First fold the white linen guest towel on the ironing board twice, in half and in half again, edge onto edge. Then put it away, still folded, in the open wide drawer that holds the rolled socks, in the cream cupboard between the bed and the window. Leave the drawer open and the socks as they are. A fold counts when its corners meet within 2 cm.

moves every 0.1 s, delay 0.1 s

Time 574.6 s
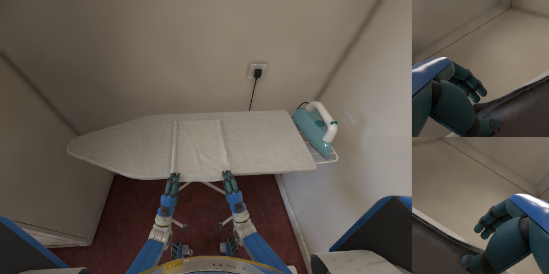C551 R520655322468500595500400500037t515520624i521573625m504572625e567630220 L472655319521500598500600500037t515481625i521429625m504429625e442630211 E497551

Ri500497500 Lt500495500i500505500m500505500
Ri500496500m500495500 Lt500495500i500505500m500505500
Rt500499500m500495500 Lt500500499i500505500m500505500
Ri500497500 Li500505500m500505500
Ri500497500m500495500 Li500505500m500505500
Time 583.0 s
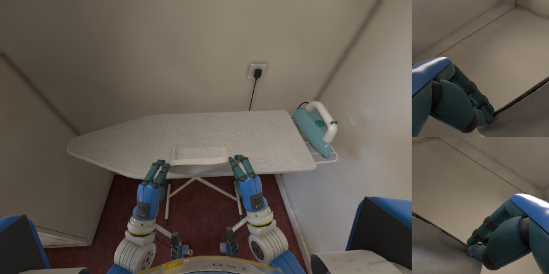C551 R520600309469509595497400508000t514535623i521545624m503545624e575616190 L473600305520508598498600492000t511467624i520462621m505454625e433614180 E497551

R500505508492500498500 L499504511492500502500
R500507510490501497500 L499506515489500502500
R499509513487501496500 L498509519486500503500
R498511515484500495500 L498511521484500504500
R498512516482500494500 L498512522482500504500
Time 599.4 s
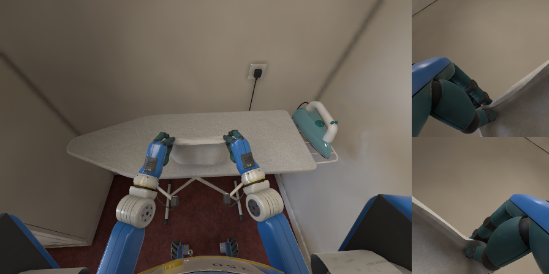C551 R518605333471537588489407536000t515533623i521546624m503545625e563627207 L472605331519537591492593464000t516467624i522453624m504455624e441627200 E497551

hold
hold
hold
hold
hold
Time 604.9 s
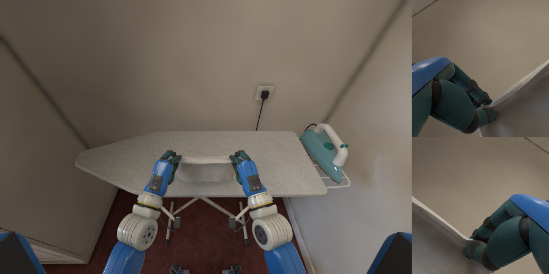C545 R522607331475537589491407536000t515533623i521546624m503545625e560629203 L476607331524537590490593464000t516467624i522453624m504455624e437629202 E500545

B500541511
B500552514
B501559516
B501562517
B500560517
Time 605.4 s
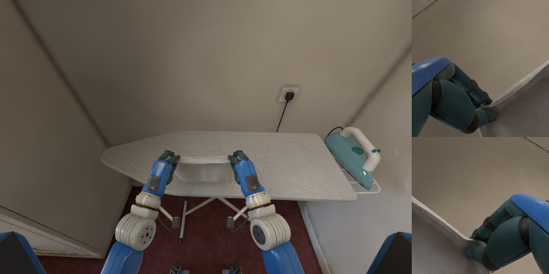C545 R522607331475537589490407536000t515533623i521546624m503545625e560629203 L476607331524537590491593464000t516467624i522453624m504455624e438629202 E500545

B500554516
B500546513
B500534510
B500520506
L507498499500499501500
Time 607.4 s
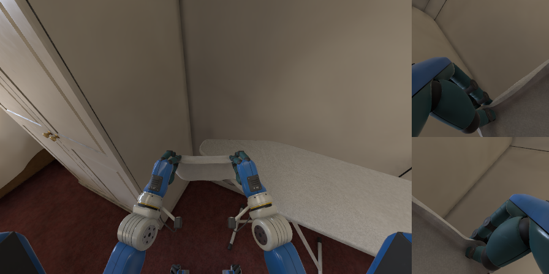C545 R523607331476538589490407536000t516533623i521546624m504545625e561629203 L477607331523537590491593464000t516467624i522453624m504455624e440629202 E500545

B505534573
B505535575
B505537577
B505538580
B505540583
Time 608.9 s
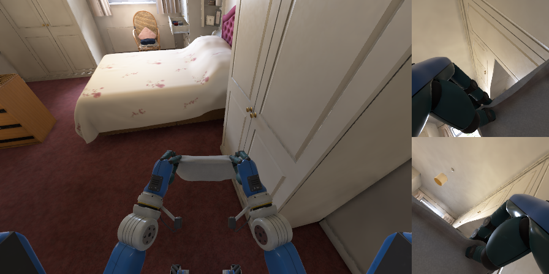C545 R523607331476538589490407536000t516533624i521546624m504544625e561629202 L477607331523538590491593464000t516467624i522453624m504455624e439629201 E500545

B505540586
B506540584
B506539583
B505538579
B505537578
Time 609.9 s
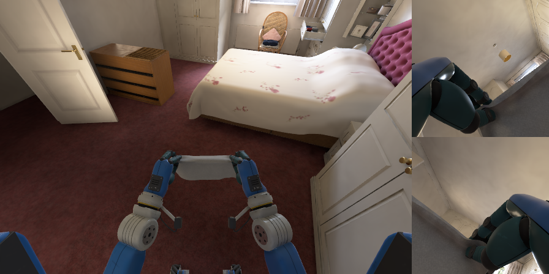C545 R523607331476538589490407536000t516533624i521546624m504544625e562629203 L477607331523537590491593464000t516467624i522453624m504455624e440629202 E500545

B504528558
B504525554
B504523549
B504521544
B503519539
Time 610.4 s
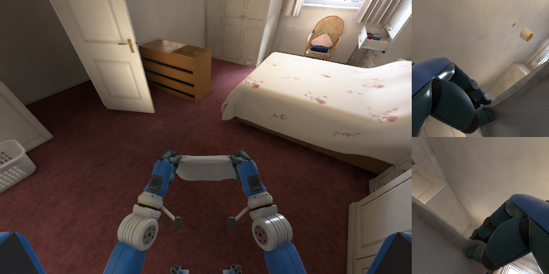C545 R523607331476538589490407536000t516533624i521546624m504544625e562629203 L477607331523537590491593464000t516467624i522453624m504455624e441629202 E500545

B503516535
B502514530
B502512525
B502509519
B502506514
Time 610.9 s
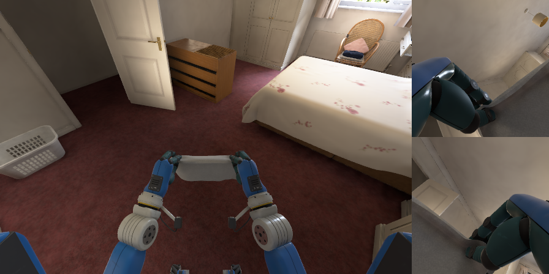C545 R523607331476538589490407536000t516533624i521546624m504544625e562629203 L477607331523537590491593464000t516467624i522453624m504455624e441629202 E500545

B501504510
hold
B502501501
B505501500
B509501500
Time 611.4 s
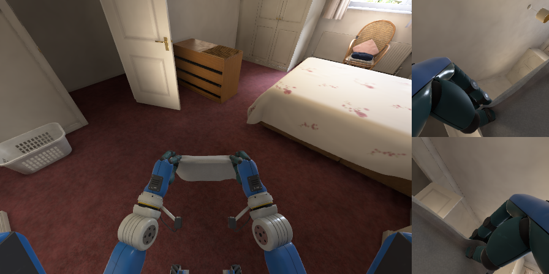C545 R523607331476537589490407536000t516533624i521546624m504544625e562629204 L477607331523537590491593464000t516467624i522453624m504455624e440629203 E500545

B513501500
B518501500
B522501500
B525501500
B529502501
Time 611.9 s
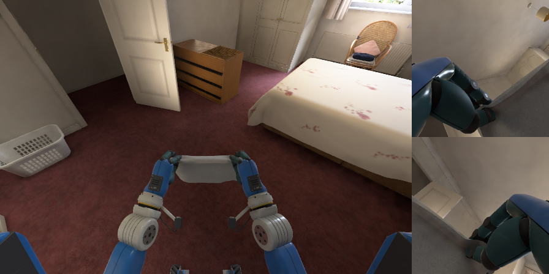C545 R523607331476538589490407536000t516533624i521546624m504544625e562629203 L477607331523537590491593464000t516467624i522453624m504455624e440629202 E500545

B533502501
B537502501
B541503501
B544503501
B547503501
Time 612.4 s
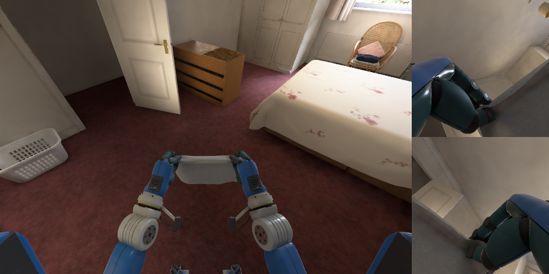C545 R523607331475537589490407536000t516533624i521546624m504544625e562629203 L477607331523537590491593464000t516467624i522453624m504455624e440629202 E500545

B550503501
B554504501
B557504501
B559504502
B562504502
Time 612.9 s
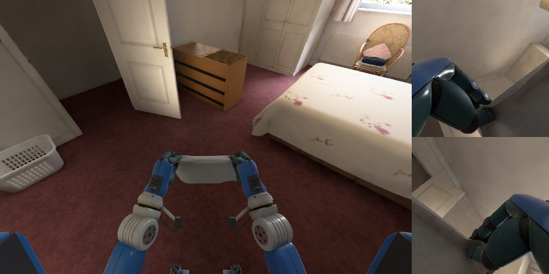C545 R523607331476538589490407536000t516533624i521546624m504544625e562629200 L477607331523537590491593464000t516467624i522453624m504455624e440629199 E500545

B565504501
B566504501
B569505502
B570505502
B573505502
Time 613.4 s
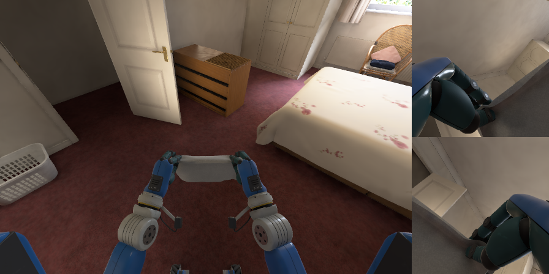C545 R523607331475537589490407536000t516533624i521546624m504544625e562629203 L477607331523537590491593464000t516467624i522453624m504455624e440629202 E500545

B573505502
B575505502
B576505501
B577505501
B578505502
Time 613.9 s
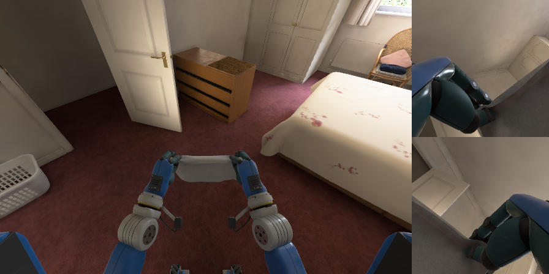C545 R523607331476538589490407536000t516533624i521546624m504544625e562629203 L477607331523537590491593464000t516467624i522453624m504455624e440629202 E500545

B578505502
B578505502
B578505502
B579505502
B578505502
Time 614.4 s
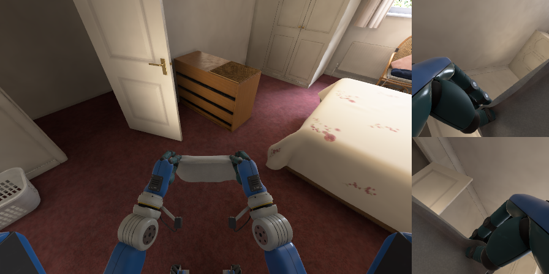C545 R523607331476538589490407536000t516533624i521546624m504544625e562629203 L477607331523537590491593464000t516467624i522453624m504455624e440629202 E500545

B577505502
B576505502
B575505502
B573505501
B572505501
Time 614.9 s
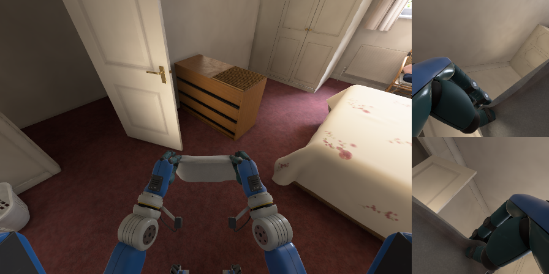C545 R523607331476538589490407536000t516533624i521546624m504544625e562629199 L477607331523537590491593464000t516467624i522453624m504455624e441629198 E500545

B570505502
B568505502
B566504501
B564504501
B561504502
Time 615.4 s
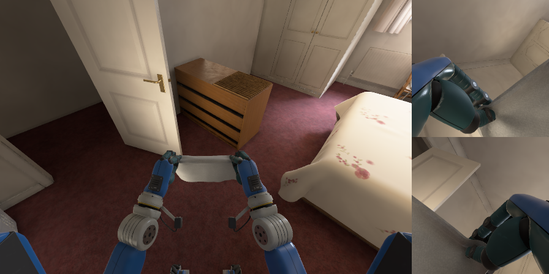C545 R523607331476538589490407536000t516533624i521546624m504544625e562629199 L477607331523537590491593464000t516467624i522453624m504455624e441629198 E500545

B558504502
B556504501
B552504501
B550503501
B547503501
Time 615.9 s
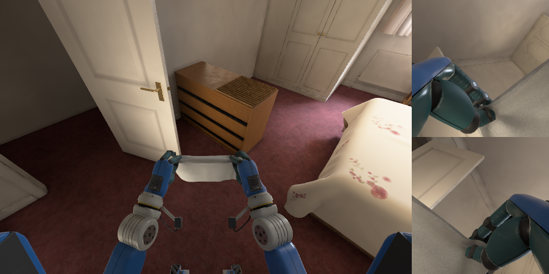C545 R523607331476538589490407536000t516533624i521546624m504544625e562629200 L477607331523537590491593464000t516467624i522453624m504455624e440629199 E500545

B542503501
B539503501
B536502501
B532502501
B528502501
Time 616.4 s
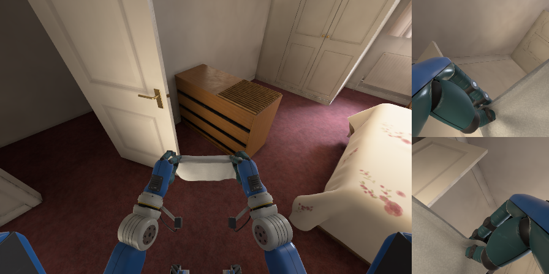C545 R523607331476538589490407536000t516533624i521546624m504544625e562629203 L477607331523537590491593464000t516467624i522453624m504455624e440629202 E500545

B524501501
B520501500
B517501500
B512501500
B508500500
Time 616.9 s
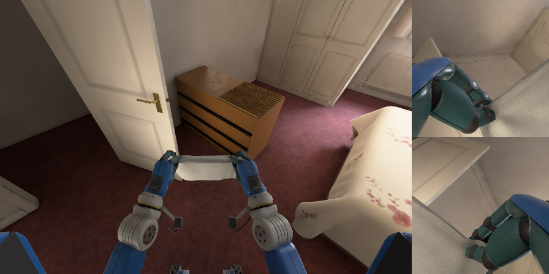C545 R523607331476538589490407536000t516533624i521546624m504544625e562629203 L477607331523537590491593464000t516467624i522453624m504455624e440629202 E500545

B504500500
B504501498
B508502493
B516502487
B524503480
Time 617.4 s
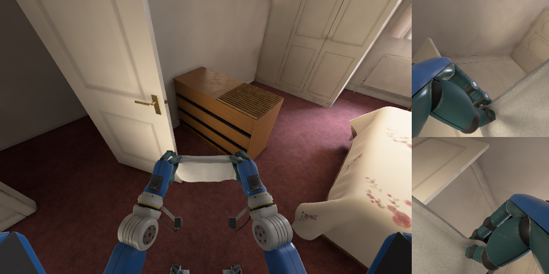C545 R523607332476537590490407536000t516533624i521546624m504544625e562629205 L477607331523537590491593464000t516467624i522453624m504455624e440629204 E500545

B531504473
B538505467
B546506462
B553507457
B557507453
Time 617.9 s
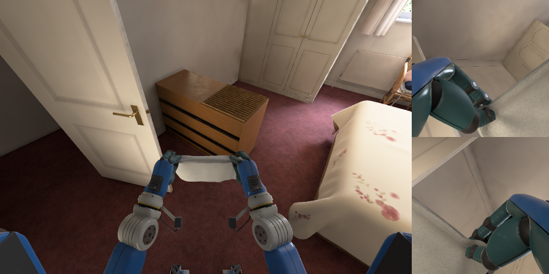C545 R523607331475537589490407536000t516533624i521546624m504544625e562629202 L477607331523537590491593464000t516467624i522453624m504455624e441629199 E500545

B562507448
B566507444
B570507441
Lt501486496 B571507441
Lt501487496 B573507439
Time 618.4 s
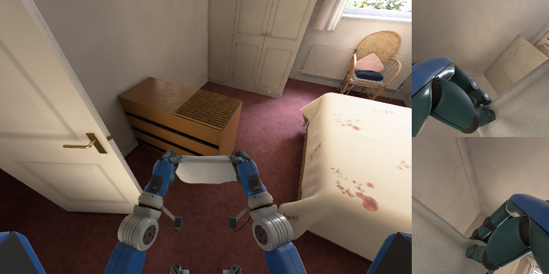C545 R523607331476538589490407536000t516533624i521546624m504544625e563629203 L477607331523537590491593464000t516467624i522453625m504455624e441629202 E500545

Lt501486496 B573508438
B572508439
Lt501487496 B572508440
Lt501486496 B570507442
B567507444
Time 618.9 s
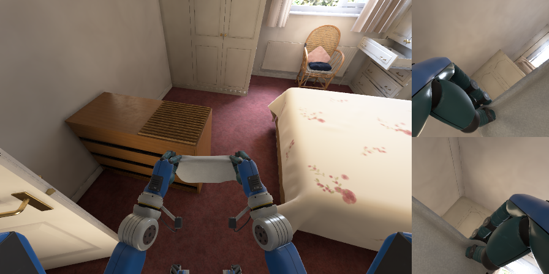C545 R524607331476538589490407536000t516533624i521546624m504544625e563629203 L477607331523537590491593464000t516467624i522453625m504455624e441629202 E500545

Lt501487496 B563506447
B557506452
B553506456
B546506461
Rt503529488 Lt501486496 B539505467
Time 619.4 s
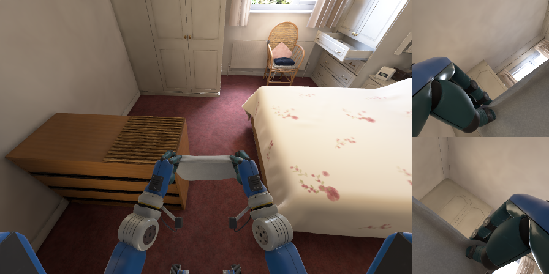C545 R523607331475538589490407536000t516533624i521546624m504544625e562629202 L477607331523537590491593464000t516467624i522453625m504455624e441629201 E500545

Lt501487496 B532504473
B525504479
B517503485
B509501492
hold
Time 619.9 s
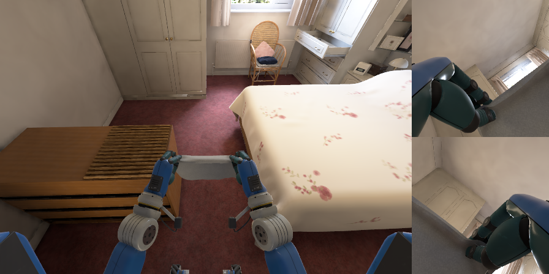C546 R523607331475538589490407536000t516533624i522546624m504544625e562629202 L477607330523538590491593464000t516467624i522453625m504455624e441629200 E500545

hold
hold
hold
hold
hold
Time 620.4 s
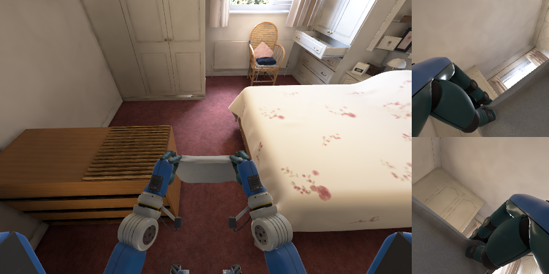C545 R523607331475538589490407536000t516533624i522546624m504544625e562629203 L477607331523537590491593464000t516467624i522453625m504455624e440629202 E500545

hold
hold
hold
hold
hold
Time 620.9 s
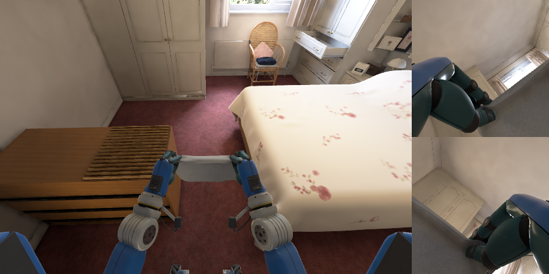C545 R523607331475538589490407536000t516533624i522546624m504544625e562629203 L477607331523537590491593464000t516467624i522453625m504455624e440629202 E500545

hold
hold
hold
hold
hold
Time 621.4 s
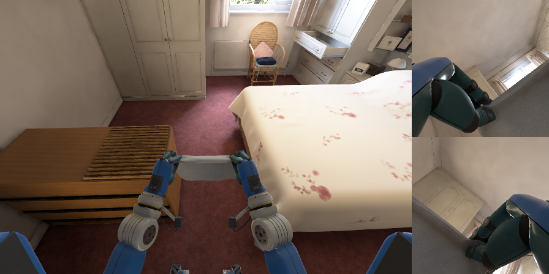C545 R523607331475538589490407536000t516533624i522546624m504544625e562629203 L477607331523537590491593464000t516467624i522453625m504455624e440629202 E500545

hold
B504500500
B512499499
B523498499
B533497499
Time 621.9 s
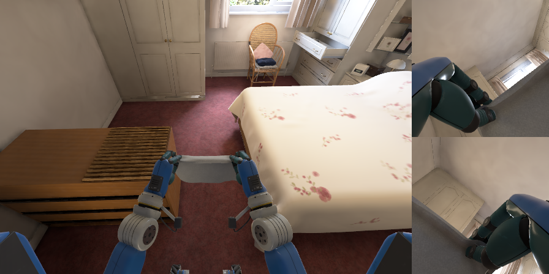C545 R523607332476537590490407536000t516533624i522546624m504544625e562629204 L477607331523537590491593464000t516467624i522453625m504455624e440629203 E500545

B542497499
B549496499
B557496498
B562495498
B567495498
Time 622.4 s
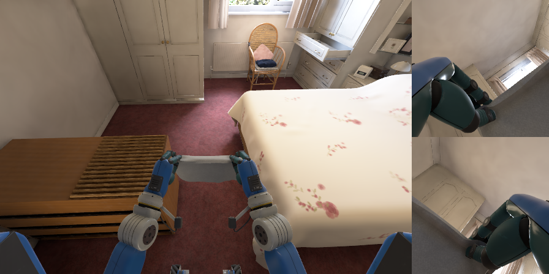C545 R523607331476537589490407536000t516533624i522546624m504544625e562629204 L477607331523537590491593464000t516467624i522453625m504455624e440629203 E500545

B569494498
B570495498
B569495498
B567495498
B562495498
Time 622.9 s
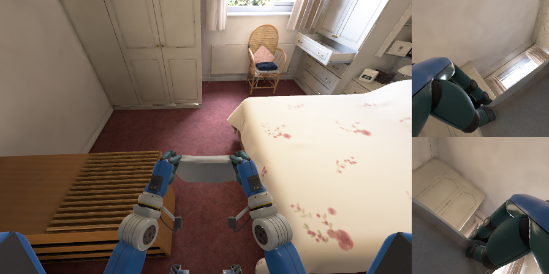C545 R523607331475538589490407536000t516533624i522546624m504544625e562629202 L477607331523538590491593464000t516467624i522453625m504455624e440629201 E500545

B558495498
B550496499
B543497499
B534498499
B523498499
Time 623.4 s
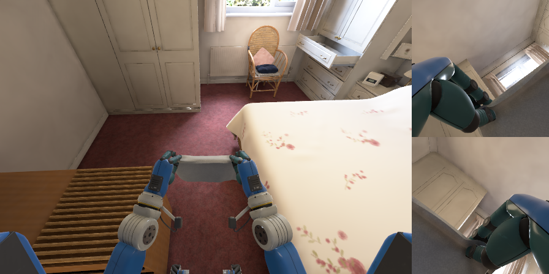C546 R523607331475538589490407536000t516534624i522546624m504544625e561629200 L477607330523538590491593464000t516467624i522453625m504455624e440629199 E500545

B513499500
B506499500
B506500500
B513500500
B522500500
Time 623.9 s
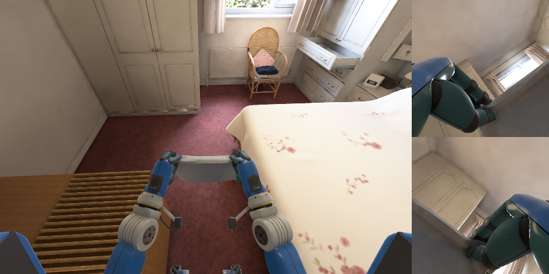C545 R523607331475537590490407536000t516534624i522546624m504544625e562629203 L477607331523537590491593464000t516467624i522453625m504455624e440629203 E500545

B530499501
B538499501
B545500501
B551500501
B556499501
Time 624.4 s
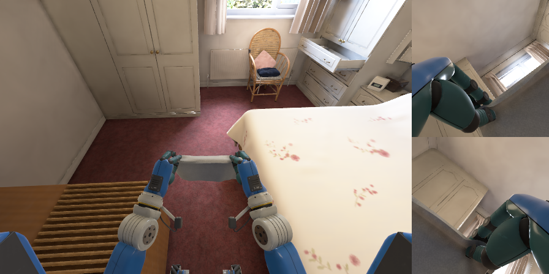C545 R523607331475537589490407536000t516534624i522546624m504544625e562629204 L477607331523537590491593464000t516467624i522453625m504455624e440629203 E500545

B561499501
B566500501
B569500501
B572499501
B573499502
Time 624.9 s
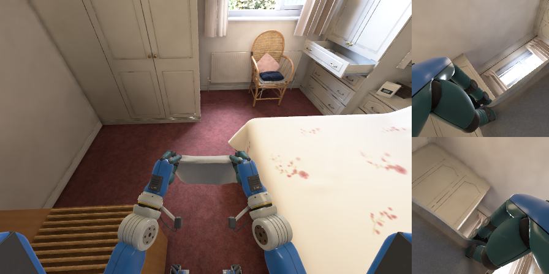C545 R523607331476538589490407536000t516534624i522546624m504544625e562629203 L477607331523537590491593464000t516467624i522453625m504455624e440629202 E500545

B574499502
B574499501
B571499501
B570499501
B566499501
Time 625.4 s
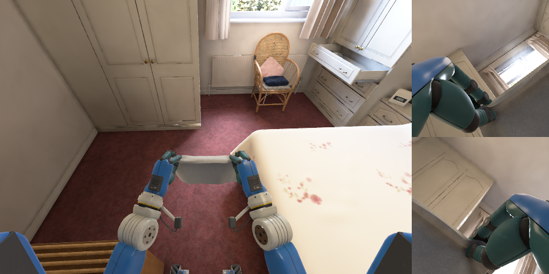C545 R523607331475538589490407536000t516534624i522546624m504544625e562629202 L477607331523537590491593464000t516467624i522453625m504455624e440629201 E500545

B563499501
B559500501
B552500501
B546500501
B539499501
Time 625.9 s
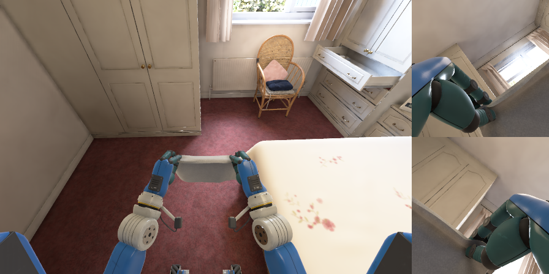C546 R523607331475538589490407536000t516534624i522546624m504544625e562629202 L477607330523538590491593464000t516467624i522453625m504455624e440629201 E500545

B532499501
B524500501
B516500500
B508500500
B504500500
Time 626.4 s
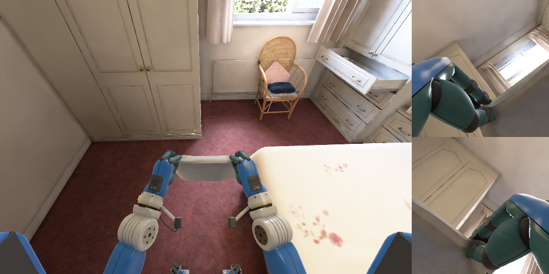C546 R523607331475538589490407536000t516534624i522546624m504544625e562629202 L477607330523538590491593464000t516467624i522453625m504455624e440629201 E500545

B507500501
B515500502
B523501503
B530501503
B537501504
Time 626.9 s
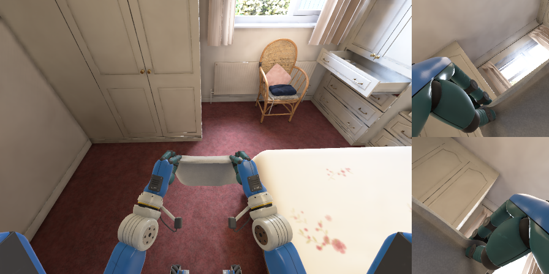C545 R523607331475537589490407536000t516533624i522546624m504544625e562629202 L477607331523537590491593464000t516467624i522453625m504455624e440629202 E500545

B544501505
B550502506
B555502506
B560502507
B564502508
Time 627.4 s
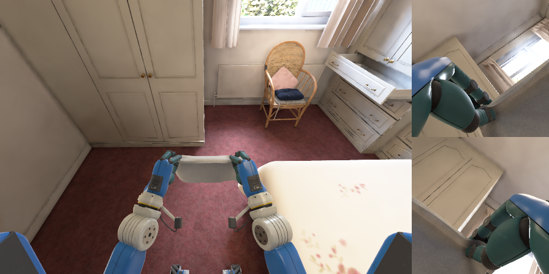C545 R523607331475537589490407536000t516533624i522546624m504544625e562629200 L477607331523537590491593464000t516467624i522453625m504455624e440629200 E500545

B568502508
B571502508
B572502508
B574503508
B575503508
